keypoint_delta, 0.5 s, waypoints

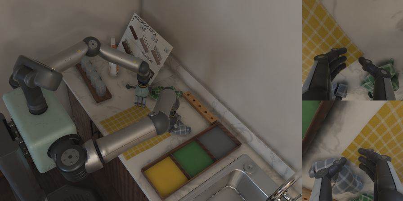R 187 1369 941, -2 100 0, -99 -2 16, 29, tips 0 -24 145, 23 23 147, 0 22 146, -23 23 146. L 43 1372 1143, -1 100 -2, 16 2 99, 29, tips 0 24 144, 23 -23 147, 0 -23 147, -23 -23 146. Base. Camera 2320, 6 76 64, 100 -8 0

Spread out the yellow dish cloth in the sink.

R504526501500501501491499502t500500500i500500500m500501501r500500499 L500527506502500500500498491t500500500i500500500m500499500r500500500 B500500500
